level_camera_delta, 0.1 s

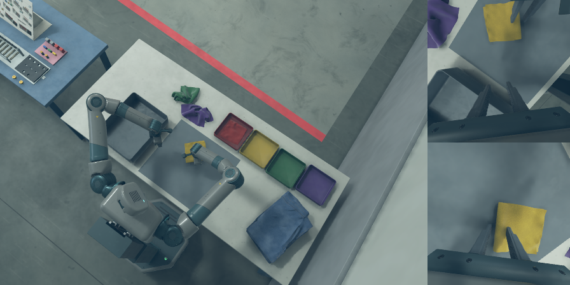R -10 2150 650, -1 100 7, -11 -7 99, 42. L -254 2013 727, 0 100 0, 17 0 -99, 44. Base. Camera 2976, 5 94 34, 100 -5 0

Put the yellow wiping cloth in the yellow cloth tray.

R501511500500500500500 L500500500 B500500500
